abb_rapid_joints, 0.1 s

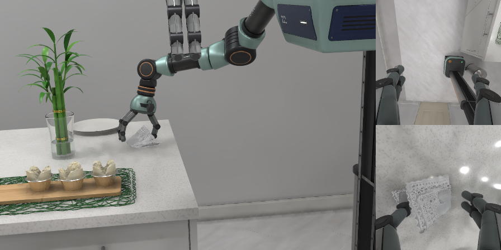R joints 11 47 59 58 -69 -45, 477 -588 941, 24 9 -97, 91 32 26, 90, tips 0 -54 145, 12 53 147, -12 53 146. L joints -6 142 117 -43 63 -71, 413 361 1343, 0 0 -100, 0 -100 0, 126, tips 0 75 145, 12 -74 147, -12 -74 147. Torso joints 906. Camera 485 1097 1415, -10 -96 -25, -99 12 -4
T_ROB_R: MoveAbsJ [11.2,46.9,58.9,57.9,-68.9,-44.7], vmax, fine, tool0;
T_ROB_R: g_MoveTo 89.6;
T_ROB_R: Set_thumb [0.0,-53.7,145.4];
T_ROB_R: Set_index [11.5,52.8,146.5];
T_ROB_R: Set_middle [-11.5,53.1,146.5];
T_ROB_L: MoveAbsJ [-6.2,142.1,117.5,-43.4,62.8,-71.4], vmax, fine, tool0;
T_ROB_L: g_MoveTo 126.1;
T_ROB_L: Set_thumb [0.0,75.1,145.4];
T_ROB_L: Set_index [11.5,-74.1,146.5];
T_ROB_L: Set_middle [-11.5,-74.1,146.5];
Set_torso [905.8];

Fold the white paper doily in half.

T_ROB_R: MoveAbsJ [16.1,43.6,54.3,50.5,-71.8,-45.4], vmax, fine, tool0;
T_ROB_R: g_MoveTo 83.1;
T_ROB_R: Set_thumb [0.0,-48.7,145.4];
T_ROB_R: Set_index [11.5,48.8,146.5];
T_ROB_R: Set_middle [-11.5,49.1,146.5];
T_ROB_L: MoveAbsJ [-6.2,142.4,117.6,-43.1,62.6,-71.4], vmax, fine, tool0;
